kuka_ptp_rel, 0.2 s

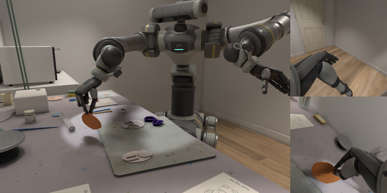R joints 117 21 -91 53 51 -79 84, 880 -205 105, 0 0 -100, 70 -71 0, 0, tips 13 30 104, 14 43 105, 5 37 56, -8 35 50, -18 34 45. L joints 145 55 -128 109 -131 99 3, 707 396 176, 64 27 -72, 38 -93 -1, 81, tips 13 10 103, 18 -89 104, 3 -90 105, -11 -90 102, -24 -88 86. Torso joints 123. Camera 1479 191 325, -92 -30 -24, -30 95 0

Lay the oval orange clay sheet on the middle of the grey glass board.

R: PTP_REL {A1 0.34, A2 -0.17, A3 -1.32, A4 5.02, A5 0.21, A6 -2.06, A7 3.76}
L: PTP_REL {A1 -0.19, A2 -0.07, A3 -0.05, A4 -0.10, A5 -0.02, A6 -0.10, A7 0.05}
